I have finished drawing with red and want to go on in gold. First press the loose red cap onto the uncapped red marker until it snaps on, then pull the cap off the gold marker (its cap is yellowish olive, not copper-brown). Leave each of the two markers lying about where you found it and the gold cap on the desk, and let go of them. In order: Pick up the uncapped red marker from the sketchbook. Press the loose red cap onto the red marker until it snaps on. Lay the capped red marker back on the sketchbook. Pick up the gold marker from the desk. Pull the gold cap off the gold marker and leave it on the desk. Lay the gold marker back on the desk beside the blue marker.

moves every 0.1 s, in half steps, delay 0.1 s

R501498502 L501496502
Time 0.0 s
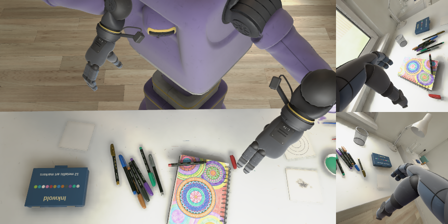C560 R454655369501600500432501427083t517489604i526592607m507592607e405617424 L553647306501600500569499572083t517511604i526408607m507408607e613655353

R501492504e501486502 L501492504
R501478504e502458506 L501480504e497488497
R501462504498500501500e504432511 L502464506498500501500e494474495
R501450504e506422513 L501450504e498462492
R499444504e507424515 L501442504e498454488
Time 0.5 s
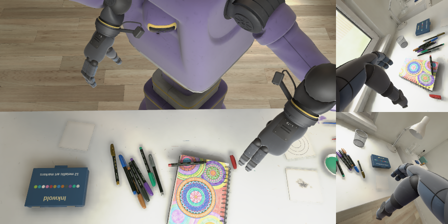C560 R455648369500600500432500427083t517489604i526592607m507592607e406605426 L553640306500600500569500572083t517511604i526408607m507408607e612649352

R499452504e506436513 L499450504e500456492
R499458503e508446512 L499458503e501458497
R499458503e507448510 L499458503e501458497
R499458503e507446510 L501456502e501458496
R499460503e507448510 L501460502e499460498
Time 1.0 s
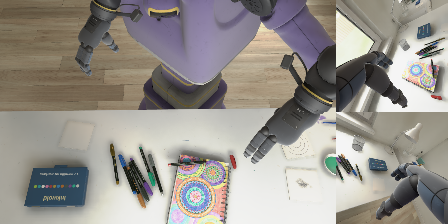C560 R455638369500600500432500427083t517489604i526592607m507592607e408592429 L553630306500600500569500572083t517511604i526408607m507408607e612640351

R501460502e507448508 L499460503e499460498
R501466502e507452508 L499464503500500500500e498464501
R499480503e506464506 L499478503e497476505
R499494503e503482503 Le495492504
hold
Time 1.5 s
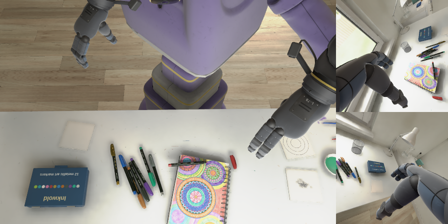C560 R454630369500600500432500427083t517489604i526592607m507592607e410579431 L552622306501600500569499572083t517511604i526408607m507408607e612631352

hold
R501494502500500500500
hold
R499504503501500497500t500503501i500498500m500499500 L495506504500496500500t500497501i500502500m500501500e509492503
R497520497506500494500t500507502i500494501m500497501 L482528502500490500500t500489503i500508501m500504501e519488513
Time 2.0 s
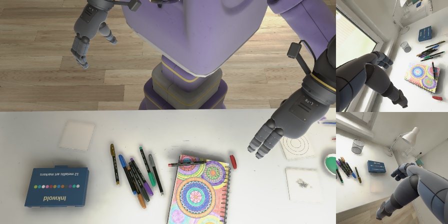C560 R455631368501600500432501427083t517489604i526592607m507592607e410578431 L552623306500600500569500572083t517511604i526408607m507408607e612631352

R495538491512500490500t500503501i500497500m500499500 L465552502500484500500t500496501i500505500m500505500e513498515
R496552487514498485500t500514503i500489501m500493501 L456572505500476500500t500497501i500504500m500504500
R493562483517498482500t500502500i500497499m500497499 L450584507500472500500t500498499i500503499m500503499
R492566482519498481500i500497499m500497499 L447586506498470501500i500504500m500504500
R494570481521498479500t500499498i500497499m500497499 L450590509498466501500t500490500i500511500m500511500
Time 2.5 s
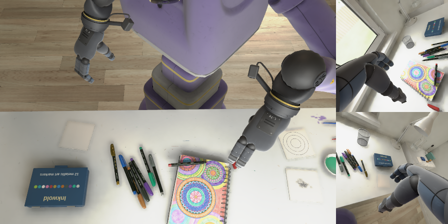C560 R453644365513598514434519428070t517499607i526585607m507585607e410586430 L542641306501600501554499584073t517503606i526415607m507415607e613632355

R496572480521498479500t500501499i500499500m500499500 L454596514498464501500t500494501i500506500m500503500
R496572480519498481500t500507501i500493501m500496501 L458594519500464500500t500497500m500503500
R494572481519500481500t500504500i500495500m500495500 L465590521501462502500t500492500i500505500m500505500
R494572481521500479500t500505500i500495500m500495500 L471584528498462501500t500492499i500512500m500512500
R494572481521498479500i500496500m500496500 L475580533498462501500t500491500i500512500m500512500
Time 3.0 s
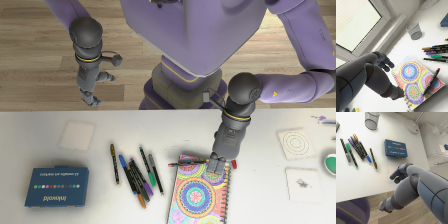C560 R452666359532588535442548434060t517503606i526579607m507579607e416602425 L530669311500600501519499598050t517492606i526426607m507426607e603646360

R495564483517498482500t500503500i500495500m500495500 L477574534500462500500t500491500i500512500m500512500
R495556483516500485500t500504500i500495500m500495500 L479572534500464500500t500497500i500503500m500501500
R496546487513500488500i500495500m500495500e546542479 L484562530498472501500t500489498i500507498m500503499
R498534492510500491500t500503500 L488544523500480500500t500498500i500504500m500504500
R499520498505500496500t500505500i500496500 L493524513500486500500t500497500
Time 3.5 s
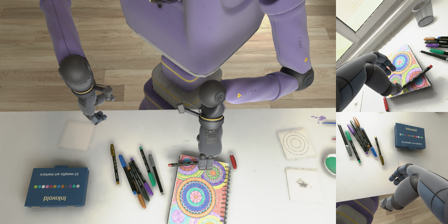C560 R452680355543577547450564442050t517507606i526573607m507573607e425611420 L525686318500600501492499600030t517482605i526436606m507436606e594656369

Rt500514499i500490498m500495499 L497508505t500495499i500504499m500502500
Rt500503500i500497500m500498500 Lt501482495i500511496m500506498
Rt500497500i500501500m500501500 Lt500497499i500503499m500502499
Lt500504501i500498501m500498501
hold
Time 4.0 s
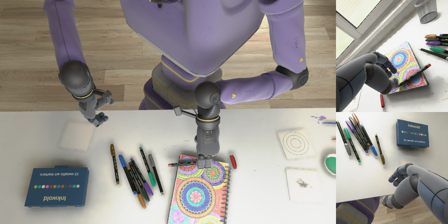C560 R452681354543576548450565443042t517512606i526569606m507569606e428613419 L525688319500600501487499599014t517473603i526443605m507443605e591658371

hold
R499494504 L499494504
hold
hold
hold
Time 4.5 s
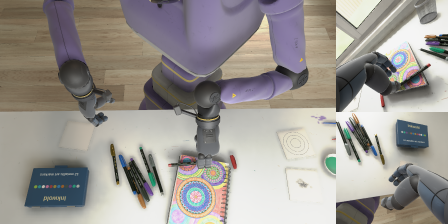C560 R451681354543576548450565442045t517509606i526571606m507571606e428613419 L525688319500600501487499599024t517479605i526440607m507440607e591658371

L492520500502502499500
L485544500502506499500
L485554498502506499500
L489552499
L494538500500502500500
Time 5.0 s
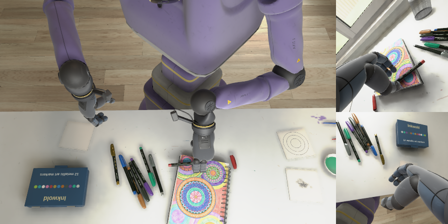C560 R451681354543576548450565442045t517509606i526571606m507571606e428613419 L522697318500600502490498599024t517479605i526439607m507439607e590659372

L496524501
L499510503
L501504504
Lt500495500i500504500m500504500
hold
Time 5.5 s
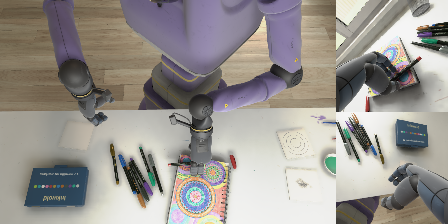C560 R451681355543576548450565442045t517509606i526571606m507571606e428613419 L521701318500600502491498600023t517479605i526440606m507440606e589659373

Li500504500m500504500
Lt500496500i500504500m500504500
Li500504500m500504500
L501504504t500496500i500504500m500504500
Lt500495500i500504500m500504500
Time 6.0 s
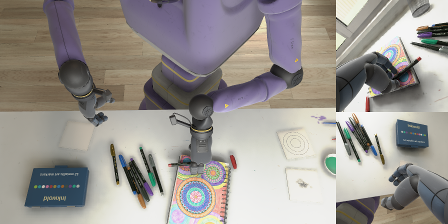C560 R451681355543576548450565442045t517509606i526571606m507571606e428613419 L521701318500600502491498600014t517475606i526446606m507446606e589659373

Li500504500m500504500
Lt500494500i500504501m500504501
Lt500494499i500504500m500504500
Lt501493499i500505500m500505500
Lt501495499i500501500m500501500
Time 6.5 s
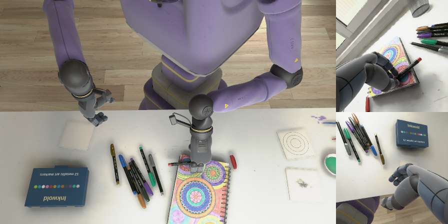C560 R451681355543576548450565442045t517509606i526571606m507571606e428613419 L521701318500600502491498600006t516473606i526451607m507451607e589659373

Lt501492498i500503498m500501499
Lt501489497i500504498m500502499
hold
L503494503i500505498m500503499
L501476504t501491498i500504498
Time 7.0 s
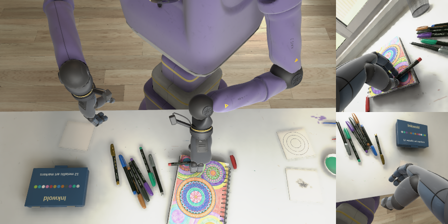C560 R451681355543576548450565442045t517509606i526571606m507571606e428613419 L521701318500600503491497600004t516472606i526452607m507452607e589659373

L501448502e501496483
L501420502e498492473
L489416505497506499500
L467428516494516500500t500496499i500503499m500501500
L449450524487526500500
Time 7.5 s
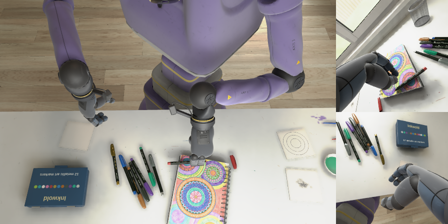C560 R451681354543576548450565442045t517509606i526571606m507571606e427613419 L519686319500600501494499600000t517465605i526455605m507455605e588658369

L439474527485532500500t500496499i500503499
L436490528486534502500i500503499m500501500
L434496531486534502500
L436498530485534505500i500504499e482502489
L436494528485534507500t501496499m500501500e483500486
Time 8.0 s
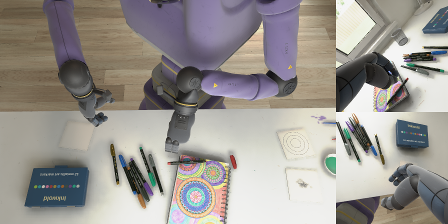C560 R451681354543576548450565442045t517509606i526571606m507571606e428613419 L503681325498599488523512596000t517464605i526455606m507455606e583659366

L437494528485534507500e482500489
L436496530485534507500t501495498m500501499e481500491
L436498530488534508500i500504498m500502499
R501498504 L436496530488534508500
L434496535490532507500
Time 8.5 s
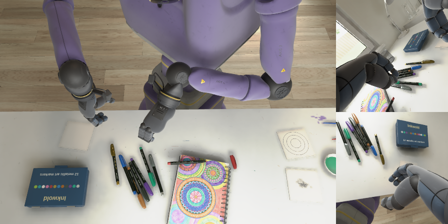C560 R451681354543576548450565442045t517509606i526571606m507571606e428613419 L485680332487597478551526582000t517464605i526456606m507456606e578659363

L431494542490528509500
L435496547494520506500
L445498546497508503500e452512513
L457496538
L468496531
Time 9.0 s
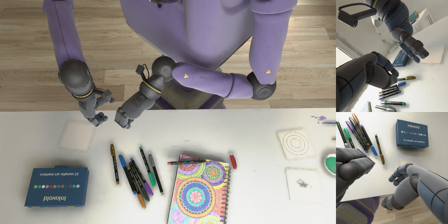C560 R451681355543576548450565442045t517509606i526571606m507571606e427613419 L468680342478594475563533570000t517464605i526456606m507456606e568662365

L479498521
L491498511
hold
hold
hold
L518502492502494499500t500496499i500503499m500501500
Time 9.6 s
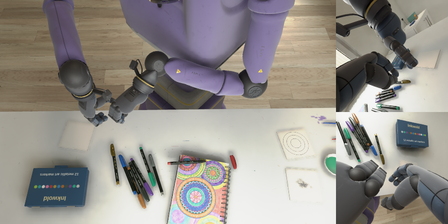C560 R451681355543576548450565442045t517509606i526571606m507571606e427613419 L464680346478594475563533570000t517464605i526456606m507456606e563663367

L537504484505486496500t500501500i500498500m500497500
L557506474508478493500t500506501i500494501m500493501
L570510468510472493500t500508501i500492501m500492501
L577512465510468493500e537498503
L581512464510466493500i500496500m500496500
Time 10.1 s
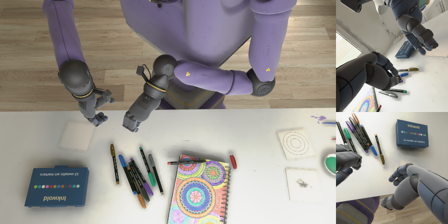C560 R451681355543576548450565442045t517509606i526571606m507571606e427613419 L477682340486597478550526583005t517470606i526449607m507449607e569663369

L582510462512466492500t500502500
L582510462513466494500t500502500i500498500m500498500
L583512464513466496500
L583514464511468496500t500502500e538490501
L582514462511468496500i500499500m500499500e537488497
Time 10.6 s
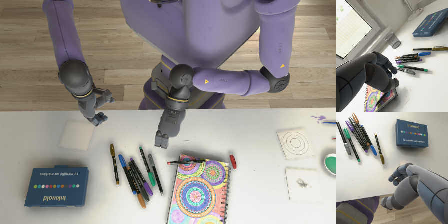C560 R451681355543576548450565442045t517509606i526571606m507571606e427613419 L500686330497599488523513596012t517474606i526446607m507446607e580662371

L580512460513468496500i500499500m500499500e532488501
L575510464514468498500t500501500i500499500m500499500e526490504
L568510468510472499500i500499500m500499500
L552508478508478500500
L537504484506484498500
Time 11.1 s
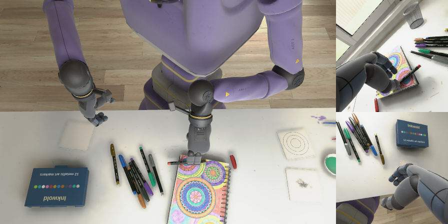C560 R451681355543576548450565442045t517509606i526571606m507571606e427613419 L520690320500600499496501600015t517475606i526445607m507445607e589659372

L519500494
L506498500500498500500
hold
hold
hold
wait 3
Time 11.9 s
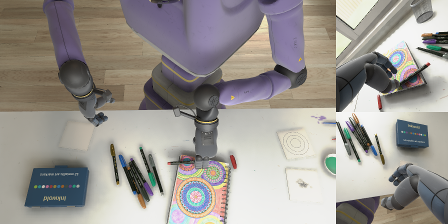C560 R451681355543576548450565442045t517509606i526571606m507571606e427613419 L524691319500600501491499600015t517475606i526444607m507444607e591658373

L490514503502502499500
L484534503502504499500
L484542503502504499500
L490540503
L495532504
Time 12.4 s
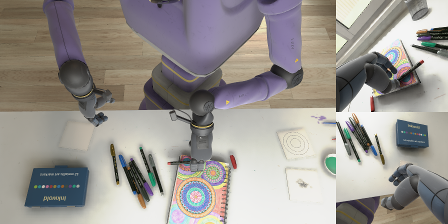C560 R451681355543576548450565442045t517509606i526571606m507571606e427613419 L521698319501600502493498600015t517475606i526444607m507444607e589659373

L499522504
L501510502
Li500499500m500499500
L501508504502502499500
hold
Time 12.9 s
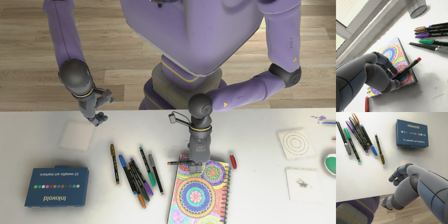C560 R451681355543576548450565442045t517509606i526571606m507571606e428613419 L520701319500600502494498600015t516475606i526445606m507445606e588660374

Li500498501m500498501
L501506504t500495500i500503501m500504501
Li500504500
L501504504t500494500i500505500m500505500
Lt500495500i500505500m500505500
Lt501495500i500505500m500505500
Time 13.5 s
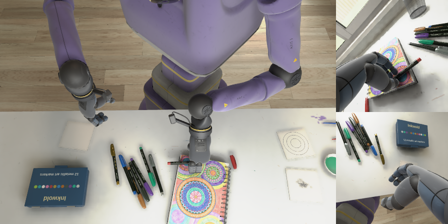C560 R451681355543576548450565442045t517509606i526571606m507571606e428613419 L520701318500600502494498600008t516472606i526448607m507448607e588660374

Lt501498500i500501500m500501500
Lt501494498i500503498m500501499
Lt501493497i500503498
Lt501491497i500506498m500504499
Lt501492498
hold
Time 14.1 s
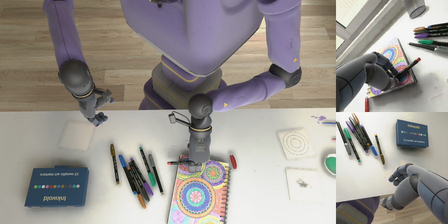C560 R451681355543576548450565442045t517509606i526571606m507571606e428613419 L520701319500600502494498600004t516470606i526450606m507450606e588660374

hold
Li500505498m500503499
hold
L501506504t501493498i500504498
L501508504m500502499
Lt501494498
L503510503
hold
Lt501494499i500503499
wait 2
L503506503t501493498i500504499e501498496
L501502502t501492498e500498494
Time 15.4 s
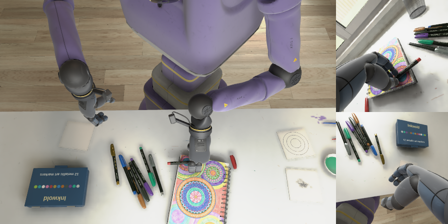C560 R451681355543576548450565442045t517509606i526571606m507571606e428613419 L520701318500600502494498600004t516470606i526450606m507450606e588660374

L501500502i500505498m500503499
hold
L501496504
L501492504
L501482504
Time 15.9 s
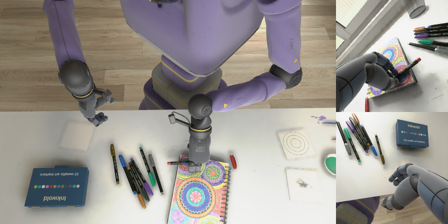C560 R451681355543576548450565442045t517509606i526571606m507571606e428613419 L520701319501600503494497600004t516470606i526450607m507450607e588660373

L503474503
L501470502
L501474502
L498482501
L501492502
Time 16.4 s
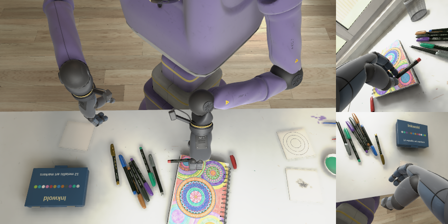C560 R451681355543576548450565442045t517509606i526571606m507571606e427613419 L520696319501600503494497600004t516470606i526450607m507450607e588659372

hold
hold
L486478509
L469456516
L453442523496506501500
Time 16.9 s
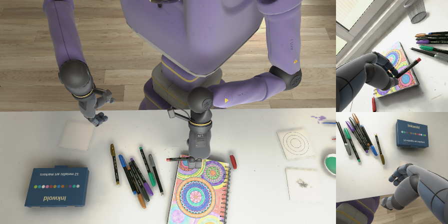C560 R452681355543576548450565442045t517509606i526571606m507571606e427613419 L518692319501600503494498600004t516470606i526450607m507450607e587660372

L442440529492516500500e459506477
L438458530487526500500
L441480527485530500500
L445490525486532502500
L445492525487534504500
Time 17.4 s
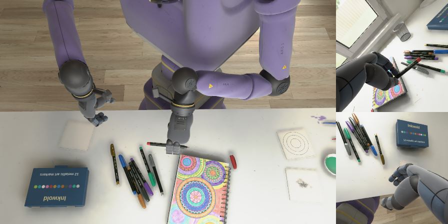C560 R451681355543576548450565442045t517509606i526571606m507571606e427613419 L503682326500600493513507599004t516470606i526450607m507450607e579661368

L445492524485534505500
L445494524485534505500
L445494525485534507500
L447492525486534509500e494494481
L447490525486534509500
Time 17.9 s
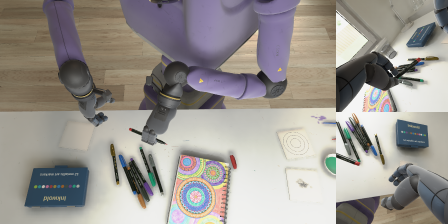C560 R451681355543576548450565442045t517509606i526571606m507571606e427613419 L488681331491598481543521588004t516470606i526450607m507450607e576661366

L447490525488534508500
L442492535490530509500
L436492543492526509500
L439496546495516506500
L450498543
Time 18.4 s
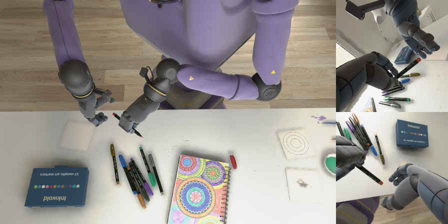C560 R451681355543576548450565442045t517509606i526571606m507571606e427613419 L470679340478594475563533571004t516470606i526450607m507450607e569662364

L463498537
L473496529
L484498517
hold
hold
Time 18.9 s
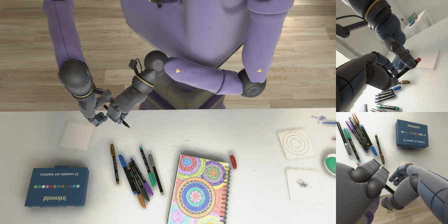C560 R451681355543576548450565442045t517509606i526571606m507571606e427613419 L463679346478594476563533570004t516470606i526450607m507450607e562664368

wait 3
L503498501
hold
L503498501
Le500496492
hold
